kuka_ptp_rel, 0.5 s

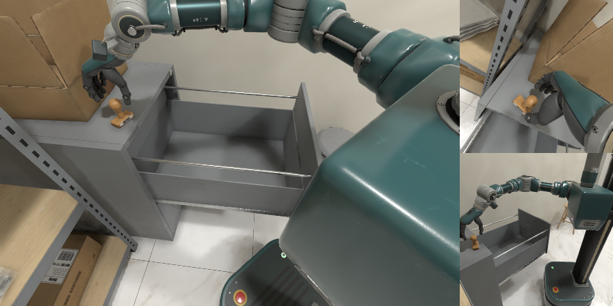R joints 95 11 -93 74 -101 52 -155, 636 154 791, 4 4 -100, 73 69 6, 63, tips 15 8 124, 21 86 126, 4 86 125, -12 86 122, -27 88 109. Torso joints 455. Camera 88 204 1113, 50 -41 -76, -62 -78 2

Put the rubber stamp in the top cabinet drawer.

PTP_REL {A1 -1.18, A2 -0.15, A3 -0.67, A4 -0.17, A5 -1.10, A6 -1.14, A7 0.37}
GRIP(59.6)
SET_thumb({thumb_x -0.7, thumb_y 2.9, thumb_z 0.1})
SET_index({index_x 0.0, index_y -1.2, index_z 0.0})
SET_middle({middle_x 0.0, middle_y -3.2, middle_z 0.0})
SET_ring({ring_x 0.0, ring_y -3.2, ring_z 0.0})
SET_little({little_x -0.5, little_y -0.9, little_z 0.6})
